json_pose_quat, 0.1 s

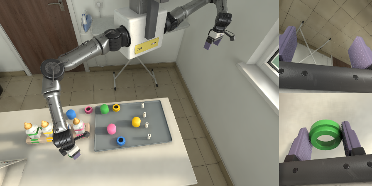R 357 -700 51, 0 -1 -100, 98 21 0, 54. L 355 346 370, 0 0 -100, 0 -100 0, 94. Base. Camera 806 -635 940, -50 42 -76, 59 80 5
{"right": {"position": [0.357, -0.700, 0.051], "rotation": [0.004, 0.627, 0.779, -0.002], "gripper": 0.054}, "left": {"position": [0.355, 0.346, 0.370], "rotation": [0.000, 1.000, 0.001, 0.000], "gripper": 0.094}, "base": [0.000, 0.000, 0.000]}

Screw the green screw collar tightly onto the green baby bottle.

{"right": {"position": [0.357, -0.700, 0.065], "rotation": [0.003, 0.627, 0.779, -0.001], "gripper": 0.048}}
